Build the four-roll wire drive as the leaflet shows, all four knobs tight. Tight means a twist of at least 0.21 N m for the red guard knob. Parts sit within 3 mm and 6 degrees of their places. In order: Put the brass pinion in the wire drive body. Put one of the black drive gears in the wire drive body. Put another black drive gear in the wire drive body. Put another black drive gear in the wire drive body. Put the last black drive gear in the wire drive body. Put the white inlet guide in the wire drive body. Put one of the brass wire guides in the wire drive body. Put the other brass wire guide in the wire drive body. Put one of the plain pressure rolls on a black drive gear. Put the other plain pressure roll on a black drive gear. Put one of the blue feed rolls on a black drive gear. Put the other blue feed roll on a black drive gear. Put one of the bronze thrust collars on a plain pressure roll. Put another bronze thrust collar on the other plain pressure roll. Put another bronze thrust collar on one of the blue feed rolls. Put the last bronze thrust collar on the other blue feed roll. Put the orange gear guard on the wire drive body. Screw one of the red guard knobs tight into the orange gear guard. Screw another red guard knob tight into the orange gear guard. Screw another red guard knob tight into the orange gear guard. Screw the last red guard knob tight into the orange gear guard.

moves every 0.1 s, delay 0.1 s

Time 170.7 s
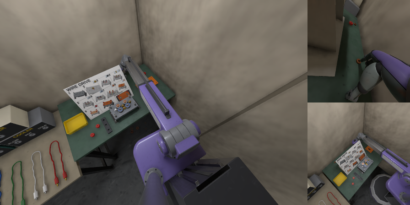C559 R412695444501600500401501487065t515490622i516603619m506536587r492532578l482532570e450640429

R496499499
hold
hold
hold
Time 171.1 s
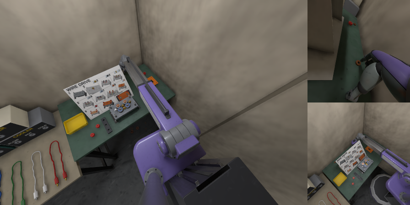C559 R410695444501600500401500487065t515490622i516603619m506536587r492532578l482532570e449640429

R501499499
R501501500
R501503500501500500500
R501504500501500499500
R500504499
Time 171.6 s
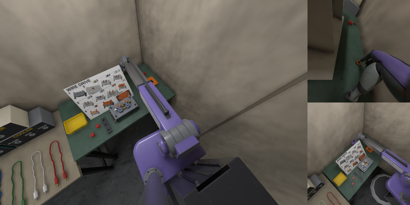C559 R410696444501600500401501487065t515490622i516603619m506536587r492532578l482532570e448641429

R500503500500500498500
R500502500
R501502500
R501502499
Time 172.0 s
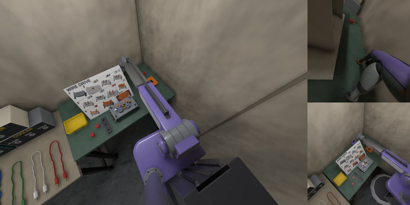C559 R410698444503600500401503487065t515490622i516603619m506536587r492532578l482532570e447642429

hold
R501500499
R501501500
R501501500
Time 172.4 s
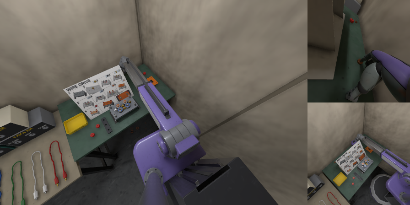C559 R410699444503600500401503487065t515490622i516603619m506536587r492532578l482532570e447643429

R501501500
hold
R501501499
hold
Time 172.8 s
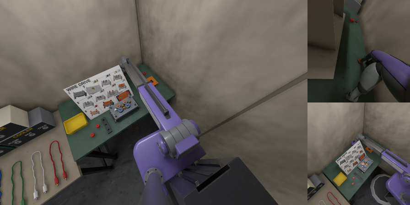C559 R410699444503600500401503487065t515490622i516603619m506536587r492532578l482532570e447644429

R501499500
hold
hold
R501499499
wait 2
Ri500501500
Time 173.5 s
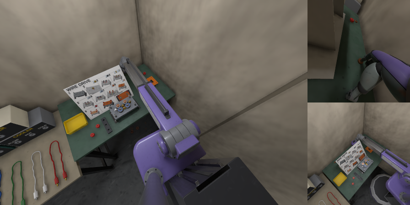C559 R410699444503600500401503487065t515490622i516604618m506536587r492532578l482532570e447644429

R504499500
R507499500
R513499501
R518499501i500499500
R523498502
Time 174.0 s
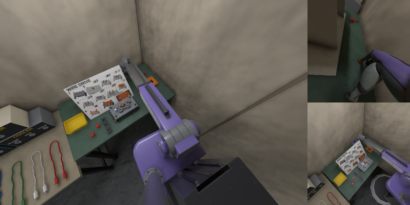C559 R414699444503600500401503487066t515490622i516604618m506536587r492532578l482532570e451644429

R525498502
R525499502
R524499502
R524499503
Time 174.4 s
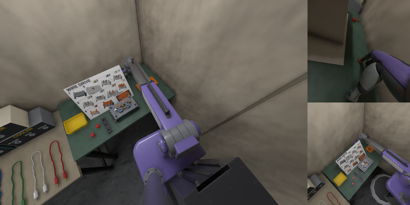C559 R423699445503600500401503487065t515490622i516604618m506536587r492532578l482532570e459644430

R522499502
R517499501
R511499501
R505498500
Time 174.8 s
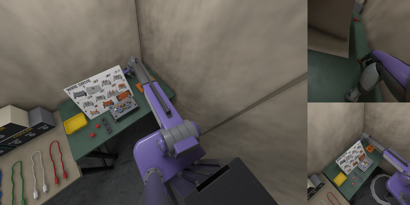C559 R430699446503600500401503487065t515490622i516604618m506536587r492532578l482532570e465644431

R502497499
R501494499
R501490499
R501487499500500501500
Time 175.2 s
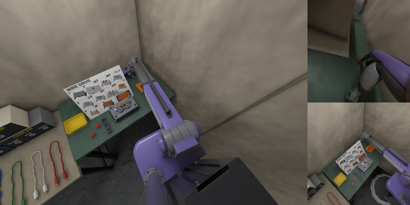C559 R430698446503600500401503487065t515490622i516604618m506536587r492532578l482532570e465642430

R501486499500500502500
R501490500500500502500
hold
hold
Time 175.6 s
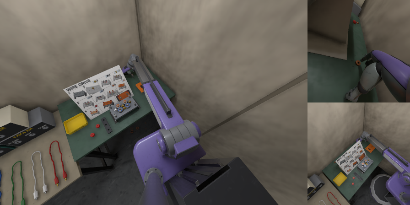C559 R430694446501600500401501487065t515490622i516604618m506536587r492532578l482532570e466639430

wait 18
R499499499500501501500t500501500i499494502
R496499499500502501500t500505500i499483497
R493499498t500508500i500480491
R490498498t500510500i501483486
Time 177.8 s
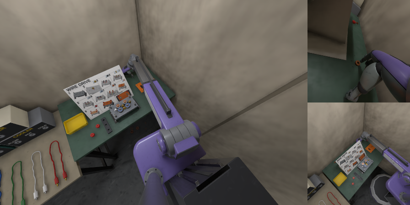C559 R429694446500600500401500488056t515493622i515591618m506536587r492532578l482532570e465640430

R487499497t500510499i502488489
R486499498t500510495i502490495
R485500498t500511488i501497498
R486500498t501511486i500498499
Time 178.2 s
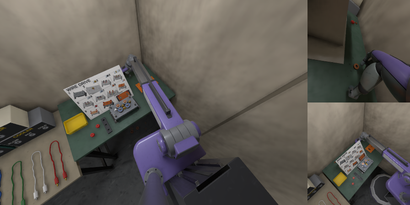C559 R424694446500600500401500488034t515506619i517574606m506536587r492532578l482532570e460640430

R486501497t501511489i500497500
R488502497t501510493
R490503498t500504498i500498500
R493505499t500506499i501492497m500500498r500499498l501500499
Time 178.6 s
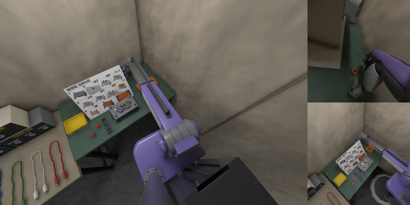C559 R418696445500600500401500488018t516521605i517572606m506536587r492532578l482532570e456641429

R495506499t500501500i500499500m500501500r499500500l500500501
R497505499t500501499i500499500
Rt501501499i500503501m500500501
Ri500502500
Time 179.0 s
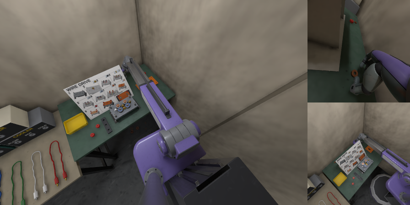C559 R416698445500600500401500488016t516522605i517569605m506537586r491532578l481532570e454643429

Rr501500500
hold
hold
R501507500
R501515500
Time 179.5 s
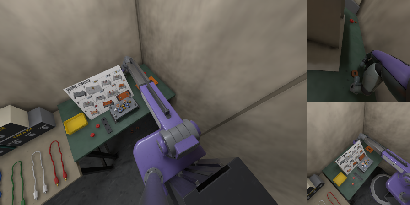C559 R416700445500600500401500488015t517524604i517571605m506536587r492532579l482532571e454644429

R501518500
R501514499
hold
R501502499500500501500
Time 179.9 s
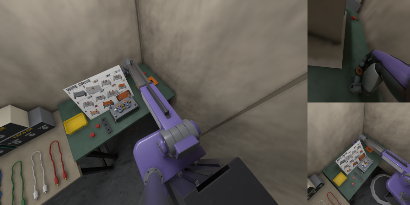C559 R416704445500600500401500488015t517524604i517571605m506536587r492532579l482532571e454649430

hold
hold
Rt500502500i500500501
Rt500505500i500496501
hold
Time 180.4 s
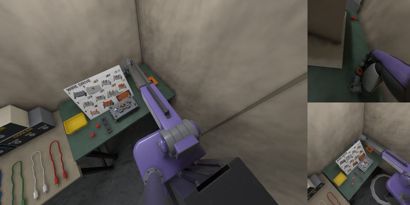C559 R416704445499600500401499488014t517525604i517571604m506536587r492532579l482532571e454649430

Rt500504500
Ri500496500
Ri500496500
Rt500502500i500496500
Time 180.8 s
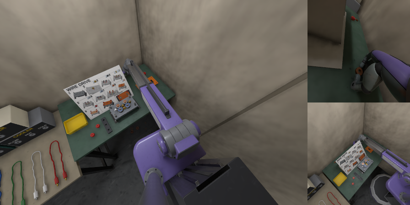C559 R416704445499600500401499488007t517530604i518567604m506536586r492532579l482532571e454649430

Rt500499499i500499500r500500499
R503496499500500499500t500501498i500498499m500500498r500499497l501500498
R505488498t501504497i501495498m500498496r500499496l502499496
R515480492500502499500t501505498m500498496r500499496
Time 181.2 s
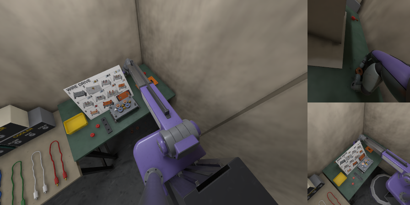C559 R417703444500600500401500488004t517530603i518564604m506535584r492531576l482531569e455647429

R529475484500503499500t501506499i501494498m500498496r500499496l502499496
R543475477500504500500t500505500m500498496r500499496l502500496
R551476474500504500500t499497502i499501502m500503505r499501504l499502504
R555475471500505500500t500499502i500499502r499501505l499502506
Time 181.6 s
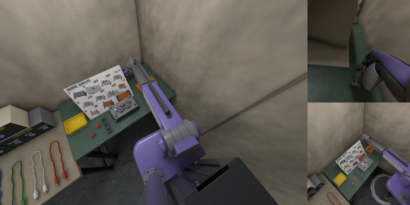C559 R431694437500600500400500493000t518536602i519559603m506533581r492530574l483531565e468639420

R557475471500505499500t500502502i500497501
R557475470500505499500m500501502
R558475469499505500500t500504500i501495499
R559476469499506500500t500504500i501495499
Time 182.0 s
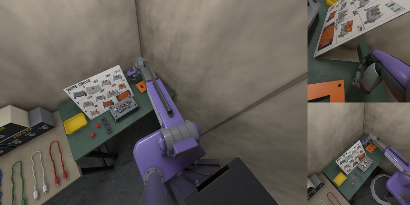C559 R452684426500600501400500501000t518537604i519556604m506536587r491531579l482532570e488631405

R560477469499506499500
R561479469500506499500t500503500
R560481469500505499500
R558484470499505499500t500503499
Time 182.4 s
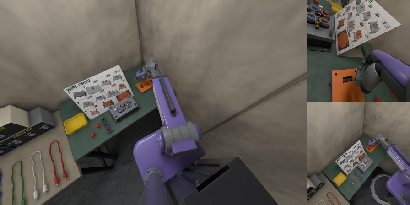C559 R475676414500600501400500509000t518541605i520553603m506536587r491531579l482532570e508623390

R553487472499505499500
R544490477t500503499
R532492483499502499500t500500498i500497498m500500499r500500498
R520495491499502499500t501503497i501495496m500498496r500499496l501499497
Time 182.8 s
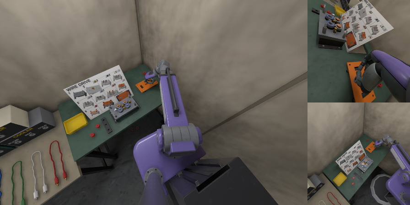C559 R494672404500600500401500514000t517541604i520553603m506536586r491531578l482532570e522620379

R509498496t501505496i502493495m500498496l501499496
R503499499500500500500m500498496r500499496l502499496
Ri501495497m500498496r500499496l502500496
Rm500498496r500499496l502500496
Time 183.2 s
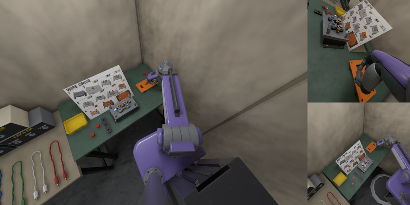C559 R495671403500600500401500515000t518541603i520551602m507534581r491530574l483531565e524619378

R500500500m500499496r500499496l501499496
Rm500499496r500499496l500499496 B499505500
Rm500499496r500499496l500500497 B498514500
Rm500499496r500499496l500500498 B496525500
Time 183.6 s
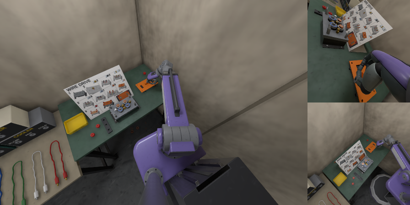C559 R494672403500600500401500515000t518541603i520551602m507532576r491529570l484530560e523620378

Rm500499496r500499496l500500498 B495535500
Rm500500496r500500496l500501498 B494544500
Rr500500496 B492551500
Rm500501498 B491559500
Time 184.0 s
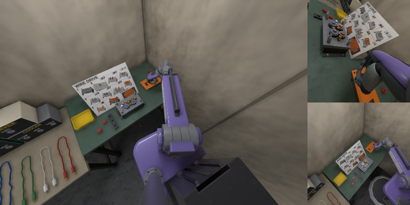C559 R495672403500600500401500515000t518541603i520551602m507532572r492528566l483531557e523619378

Rm500501498r500500497 B490564500
B490567500
Rm500500499r500501498 B490569500
B490570500
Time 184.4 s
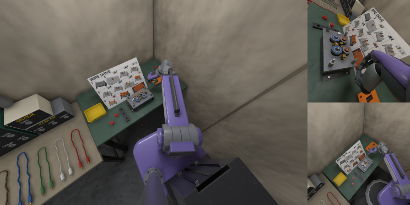C559 R495671403500600500401500515000t518541603i520551602m507533570r492528564l483531556e523619378

B490569500
B490566500
B491560500
B492554500
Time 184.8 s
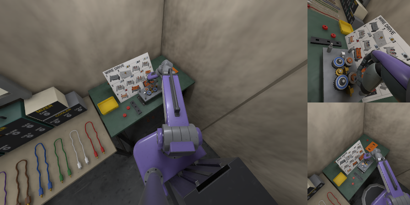C559 R495671404500600500401500515000t518541603i520551602m507533570r492529564l483531556e524619378

B493546500
B494537500
B495529500
B497518500
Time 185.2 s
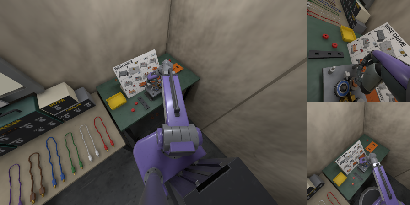C559 R495671404500600500401500515000t518541603i520551602m507533570r492529564l483531556e524619378

hold
hold
hold
hold
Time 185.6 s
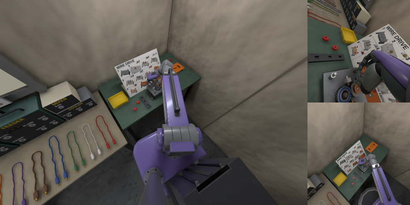C559 R495671403500600500401500515000t518541603i520551602m507533570r492529564l483531556e523619378

hold
hold
hold
R508501500
R517504499500500499500
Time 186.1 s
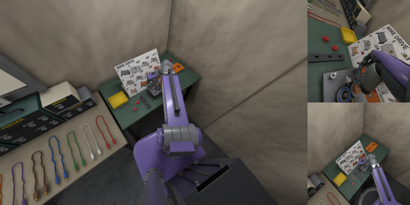C559 R496672403500600500401500514000t518541603i520551602m507533570r492529564l483531556e524620378

R527508499498500490500
R530510499497500482500
R527510499498500483500
R520509499
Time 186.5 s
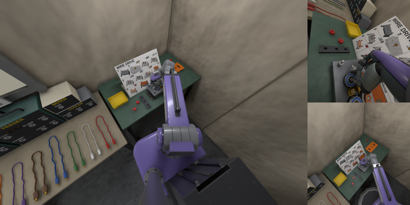C559 R507675403517599498402517514000t518541603i520551602m507533570r492529564l483531556e526619379

R511506499
hold
hold
hold
hold
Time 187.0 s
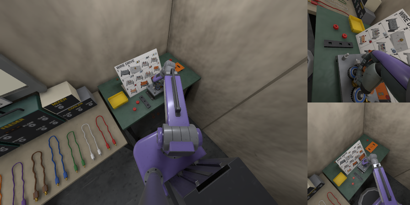C559 R509677403519598498403519514000t518541603i520551602m507533570r492529564l483531556e527620379

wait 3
R489499496499498503500t500504498i500498498m500500502r500500499l500500502
R476499491499495506500t500496500i499506501m500500506r500500504l501500507
R457500485499491507500t499487501i497516503m500502509r500501510l500500511
R444501481500489507500t499485501i497518503m500502509r500501507l499501509
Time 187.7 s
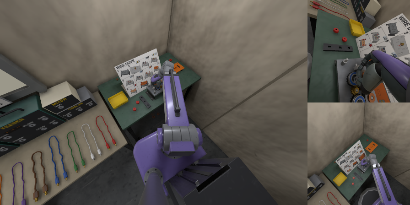C559 R497677399512599498401513506000t517533604i518562604m507534577r492529572l483531564e522621378

R435503478500488507500t499488500r500501504l499500504
R433505476500488508500t500494500i499506501m500501503r499501503l500501502
R432505474500489508500m500501503l500501502
R431505473500491508500m500501503r500501503l500501502
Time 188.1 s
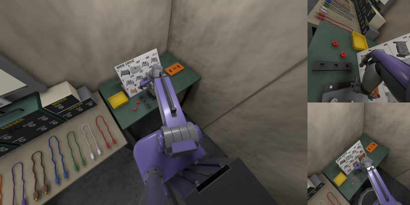C559 R475679391505600499400505492013t517525604i517571605m507535582r491531576l482532567e505624373

R430505473500496506500m499501503r500501502l500501502
R429506475500503504500m499501503l500500503
R429507481500514502500
R428508489500524501500m500501502l500500501
